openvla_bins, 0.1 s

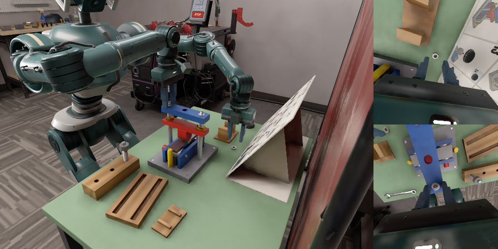R -59 -75 780, -1 87 49, -55 40 -73, 30. L 184 47 878, -1 87 49, 89 23 -40, 34. Base. Camera 522, 1 -87 -49

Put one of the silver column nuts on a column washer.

128 125 126 128 128 128 69 128 129 129 128 128 128 79 128 128 128
